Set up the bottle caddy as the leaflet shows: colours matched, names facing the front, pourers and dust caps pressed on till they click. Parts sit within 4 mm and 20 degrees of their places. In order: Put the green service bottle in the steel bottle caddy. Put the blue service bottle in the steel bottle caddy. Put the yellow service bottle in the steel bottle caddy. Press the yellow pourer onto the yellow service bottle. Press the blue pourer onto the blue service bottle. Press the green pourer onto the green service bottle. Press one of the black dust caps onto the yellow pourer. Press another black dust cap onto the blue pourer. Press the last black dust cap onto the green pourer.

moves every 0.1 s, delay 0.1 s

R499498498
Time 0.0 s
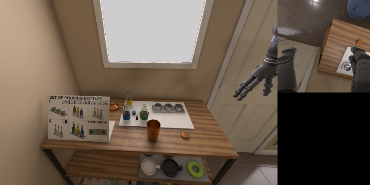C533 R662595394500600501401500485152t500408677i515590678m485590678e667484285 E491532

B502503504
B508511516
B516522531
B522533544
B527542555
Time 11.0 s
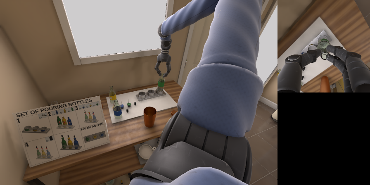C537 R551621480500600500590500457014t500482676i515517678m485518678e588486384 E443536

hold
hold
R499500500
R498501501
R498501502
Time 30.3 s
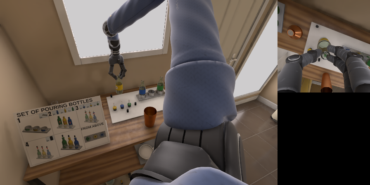C537 R463614459499600500583501556014t500483676i515519678m485519677e543477392 E443536

R548474525500522499500
R549477525500523499500
R550480525500523499500
R552486524500524498500
R552492523500524498500
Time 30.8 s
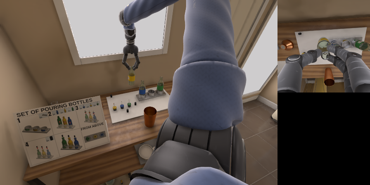C537 R489602473498600500598502517014t500483676i515519678m485519677e559478390 E443536

R549500518500522499500
R546507512501521499500
R543515503501520498500e527523505
R539521494500518499500
R534526485500516499500
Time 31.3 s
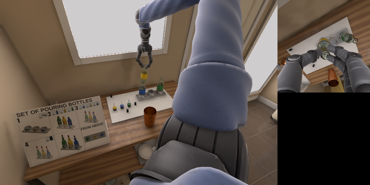C537 R515604482499600500597501477014t500483676i515519678m485519677e574485390 E443536

R529528480500515499500
R522527478500512499500
R516523481500509499500
R509516488
R503509495
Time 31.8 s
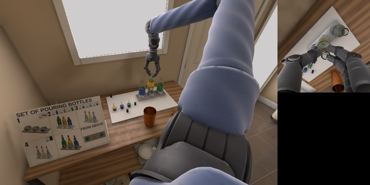C537 R528619474499600500588501453014t500483676i515519678m485519677e591496388 E443536

R500503498500500500500
hold
hold
hold
hold
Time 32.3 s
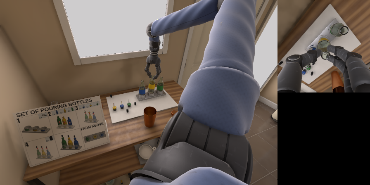C537 R530622473500600500588500452014t500483676i515519678m485519677e592498388 E443536

R500498498
R501499499
R501501499
R501501499
R501501499500501500500
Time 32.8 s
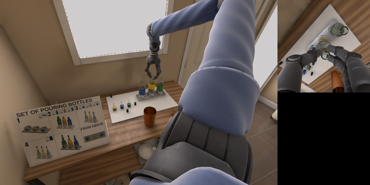C537 R530623473500600500588500452014t500483676i515519678m485519677e592498389 E443536

R501501498500506500500
R500502498501511500500
R500502498501513500500
R500501498500514500500
R500500498500514500500
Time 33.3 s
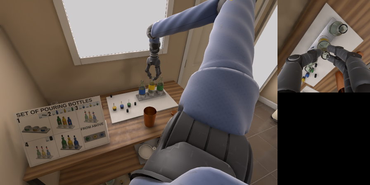C537 R530625473499600500581501441014t500483676i515519678m485519677e593501389 E443536

R500500498500514499500
R500499498500514499500
R500499497500514500500
R500500497500514500500
R501501498500513500500
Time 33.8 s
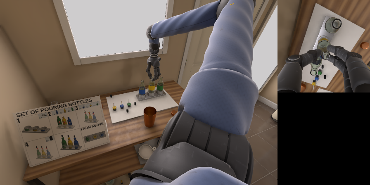C537 R530626473500600500562500422014t500483676i515519678m485519677e595504390 E443536

R500502499500509500500
R500503498t500509497m500493498
R500503498
R501503498
R501503498
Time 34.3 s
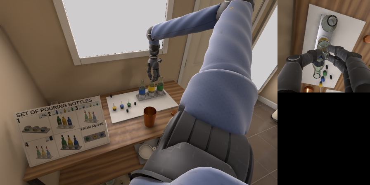C537 R530629473500600500551500414014t500483676i515519678m485519677e596508391 E443536

R500503498
R500503498
R500503498
R500502498
hold
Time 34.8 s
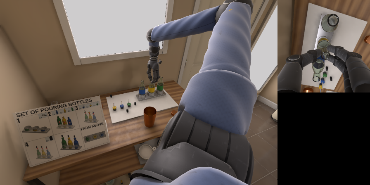C537 R530631473500600500552500414014t500483677i515518678m485519677e596509392 E443536

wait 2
Rt500505499i500495499m500497499
R501500498t500500501i500499500m500499500
Rt500498500i500502500m500502500
Rt500498499i500503500m500503500
Rt500497499i500504500m500505500
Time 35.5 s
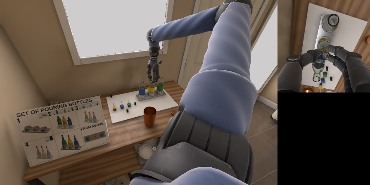C537 R530631473500600500552500414016t500481678i515519678m485519678e596509392 E443536

R500498498t500491499i500508500m500509500
R500493498t500480500i500515500m500516501
R500487498t500480500i500515500m500515501
R500480498t500488500m500510500
R499476497t500497500
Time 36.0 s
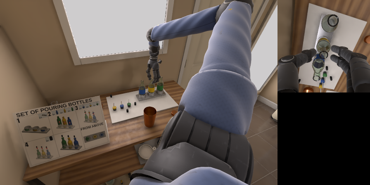C537 R530630473500600500552500414048t500463677i515533678m485534678e596508391 E443536

R489478493500502500500e493491500
R477484488500505500500e484485502
R465492483500506500500e480489506
R459497480500508500500
R454502476500509500500
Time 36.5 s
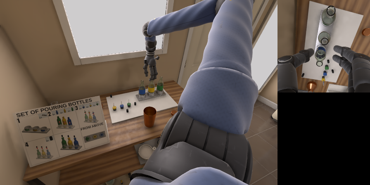C537 R521621469500600500547500412055t500460677i515538678m485538678e591500390 E443536

R453506474500510500500
R453510472500512500500
R454513471500513501500
R455515470500513501500
R456517470500513501500
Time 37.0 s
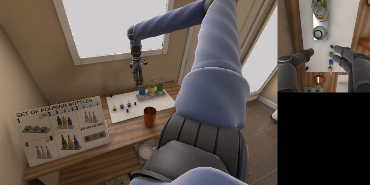C537 R496626456501600500527500404055t500460677i515538678m485538678e581503397 E443536

R456519470500513501500
R458520470500513501500
R458521469500512501500
R459521470500511501500
R461521471500511501500
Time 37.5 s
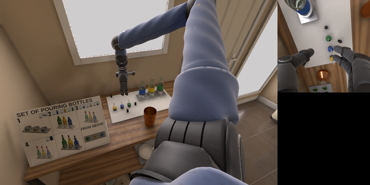C537 R472637440501600500504500400055t500460677i515538678m485538678e564505403 E443536

R465519473500510502500
R472516477500508502500
R479512482500506501500
R488505490
R496500496
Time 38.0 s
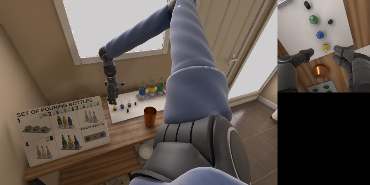C537 R455648428501600500487500401055t500460677i515538678m485538678e547505407 E443536

R500498498
hold
R500500499t500504500i500495500m500496500
R499508499t500505500m500495500
R498518499t500505500i500495500
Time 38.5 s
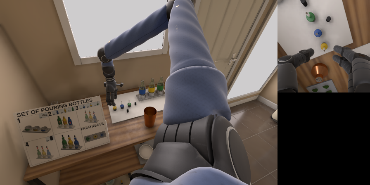C537 R454648427500600500487500401054t500461677i515537678m485538678e546505407 E443536

R499525499t500505500i500495500m500495500
R500526499500501501500t500505500i500495500m500496500
R501522498t500505500i500495500m500496500
R501516498t500505500i500495500m500496500
R501509498t500505500i500495500m500496500
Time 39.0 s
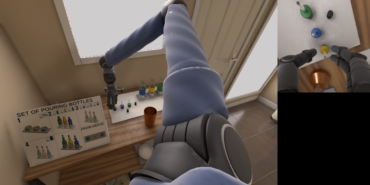C537 R454661427500600500486500401039t500469677i515529678m485531678e542511410 E443536

R500504498t500505500i500495500m500496500
Rt500505500i500495500m500496500
Rt500505500i500495500m500496500
Rt500505500i500495500m500496500
Rt500505500i500495500m500496500
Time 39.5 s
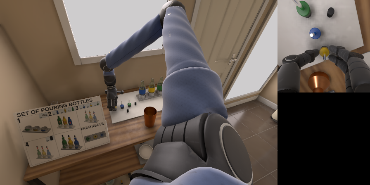C537 R453664427499600500486500401025t500476677i515522678m485525678e541512410 E443536

Rt500499500i500499500m500496501
Ri500500499m500496500
Rm500495500
R501498499m500494500
R501494499t500502500i500499500m500499500
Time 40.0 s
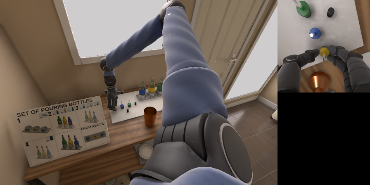C537 R453664427499600500486500401022t500476677i515521678m485520678e541512410 E443536

R500490499t500508498i500495499m500497499
R500483498t500512496i500492498m500494497
R501477499t500512495i500491497m500491496
R506472503t500513495i500490497m500490496e514494496
R512468507i500490496e520494495
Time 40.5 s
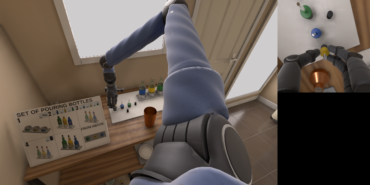C537 R454658427499600500486500401018t500479676i515520678m485518678e544510409 E443536

R520466512i500489496m500490496e527495494
R526465515500501499500t500515494i500487495m500489495
R532466517t500516493i500486495m500487495
R536466518500501499500t500517493
R539468519500502499500i500486495
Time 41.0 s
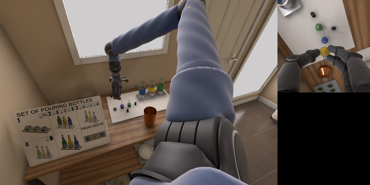C537 R465641434499600500485500401017t500479676i515520678m485517677e560506405 E443536

R541471520
R541474520500501499500e534509492
R540476519500501499500e534518494
R540479519500502498500e531519494
R540481519e522504491
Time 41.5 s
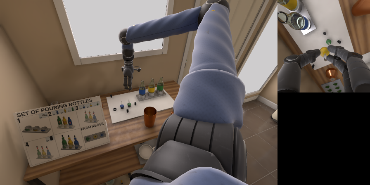C537 R486627445498600500483499401017t500479676i515520678m485517677e583512400 E443536

R540481520500501498500e512478486
R544481523501502499500e504456480
R546483524501502499500t500515494i500487495m500489496e501456480
R546486526t500517493i500486495m500487495e497464483
R543490527500501499500t500516493e498480490
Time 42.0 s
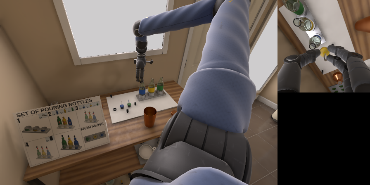C537 R508618458499600500480499402017t500479676i515520678m485517677e591500391 E443536

R539494526t500511496i500490497m500491497e501495496
R533498524501502500500e503503500
R526500519t500513495i500488496m500490496
R519501513t500511496i500489496m500491497
R509504505t500512496
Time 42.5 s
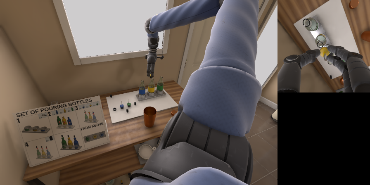C537 R527616471499600499478499403017t500479676i515520678m485518678e592494387 E443536

R502505500t500511496
Rt500512496
hold
hold
R500499498
R500501499
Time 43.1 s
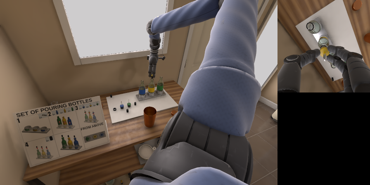C537 R530618473499600500478500403017t500479676i515520678m485518678e592496387 E443536

R499502500
R499502499
R500502498
R501503498
R501504498
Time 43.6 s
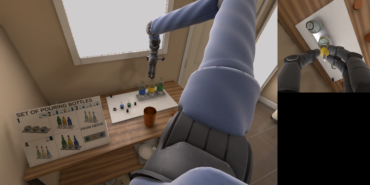C537 R529620474499600500478500403017t500479676i515520678m485518678e592497388 E443536

R500504498
R500504498
R500504499
R500504498
R500504498
